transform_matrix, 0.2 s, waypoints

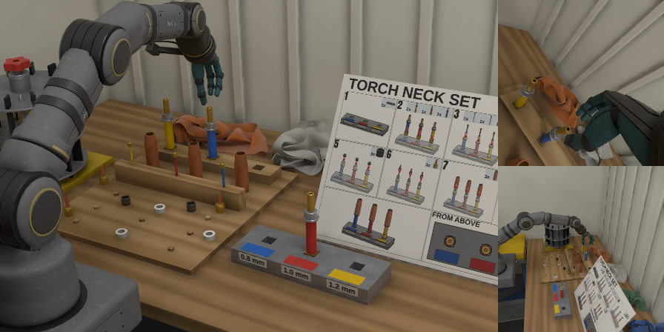R 686 103 175, 0 0 -100, 99 17 0, 35, tips 12 16 105, 18 63 105, 4 63 105. Base. Camera -610 -789 792, 76 47 -45, 51 -86 -5
matrix: -0.172 0.985 -0.004 0.686 0.985 0.172 -0.002 0.103 -0.001 -0.004 -1.000 0.175; gripper: 0.035; thumb: 0.012 0.016 0.105; index: 0.018 0.063 0.105; middle: 0.004 0.063 0.105
base: 0.000 0.000 0.000

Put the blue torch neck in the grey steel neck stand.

matrix: -0.172 0.985 -0.004 0.686 0.985 0.172 -0.002 0.103 -0.001 -0.004 -1.000 0.162; thumb: 0.012 0.015 0.105
